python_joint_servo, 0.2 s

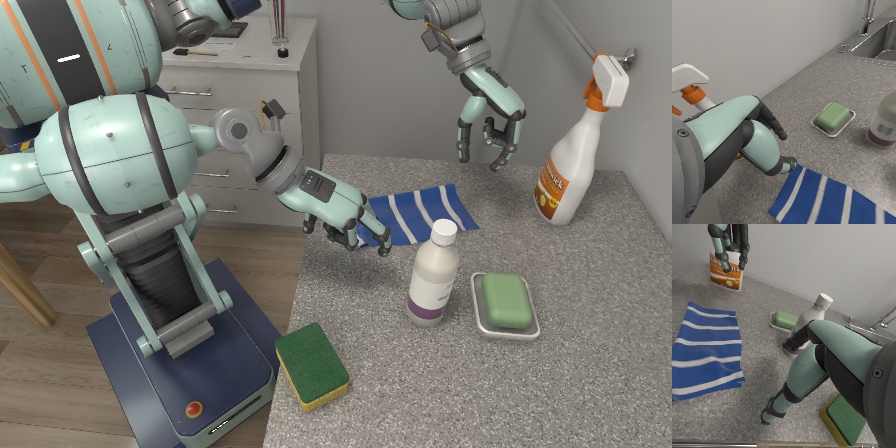R joints 93 2 -91 78 -115 55 -121, 588 191 90, -2 21 -98, 87 48 8, 96, tips 15 -12 123, 24 101 126, 6 106 125, -10 40 66. L joints -44 120 37 90 93 -43 56, 634 425 145, 10 -25 -96, -92 -39 0, 18, tips 15 -23 124, 16 -70 125, 6 -43 74, -10 -41 66. Torso joints 377. Camera 915 -92 531, -56 45 -70, 63 78 0
right.servo_j([1.624, 0.040, -1.587, 1.361, -2.007, 0.957, -2.110])
right.gripper.move(0.096)
right.move_thumb(0.015, -0.012, 0.123)
right.move_index(0.024, 0.101, 0.126)
right.move_middle(0.006, 0.106, 0.125)
right.move_ring(-0.010, 0.040, 0.066)
left.servo_j([-0.761, 2.101, 0.651, 1.566, 1.615, -0.757, 0.974])
left.gripper.move(0.018)
left.move_thumb(0.015, -0.023, 0.124)
left.move_index(0.016, -0.070, 0.125)
left.move_middle(0.006, -0.043, 0.074)
left.move_ring(-0.010, -0.041, 0.066)
torso.move(0.377)

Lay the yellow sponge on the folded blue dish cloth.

right.servo_j([1.601, 0.125, -1.575, 1.417, -2.070, 0.945, -1.961])
right.move_index(0.024, 0.106, 0.124)
right.move_middle(0.006, 0.107, 0.125)
left.servo_j([-0.770, 2.067, 0.696, 1.543, 1.703, -0.747, 0.858])
left.move_thumb(0.015, -0.024, 0.124)
left.move_index(0.015, -0.070, 0.125)
